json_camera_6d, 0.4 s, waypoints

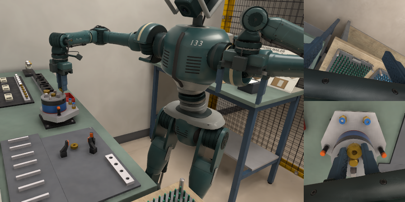R -404 -63 1110, -6 92 38, 75 29 -59, 26. L 249 -21 713, -6 92 38, 76 29 -58, 110. Base. Camera 536, 6 -92 -38
{"right": {"position": [-0.404, -0.063, 1.110], "rotation": [0.660, -0.244, 0.710, 0.749, 0.293, -0.595], "gripper": 0.026}, "left": {"position": [0.249, -0.021, 0.713], "rotation": [0.642, -0.251, 0.724, 0.764, 0.289, -0.577], "gripper": 0.110}, "base": [0.000, 0.000, 0.000]}

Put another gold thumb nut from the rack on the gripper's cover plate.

{"right": {"position": [-0.404, -0.056, 1.114], "rotation": [0.660, -0.243, 0.711, 0.748, 0.293, -0.595], "gripper": 0.000}, "left": {"position": [0.249, -0.021, 0.713], "rotation": [0.642, -0.251, 0.724, 0.764, 0.290, -0.577], "gripper": 0.110}, "base": [0.000, 0.000, 0.000]}
